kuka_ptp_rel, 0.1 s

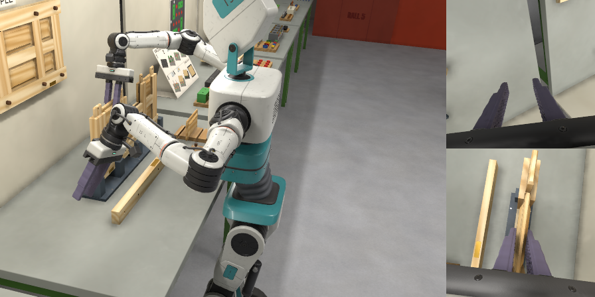R joints 112 10 -99 65 123 -79 144, 528 45 272, 0 34 -94, 100 0 0, 17. L joints 67 96 -53 126 74 -87 20, 402 485 214, 39 28 -88, 10 93 34, 47. Torso joints 396. Base. Camera -203 1496 939, 18 -88 -45, -97 -23 6

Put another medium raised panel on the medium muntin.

R: PTP_REL {A1 -0.04, A2 -0.02, A3 -0.08, A4 0.15, A5 -0.01, A6 0.16, A7 0.10}
R: GRIP(0.0)
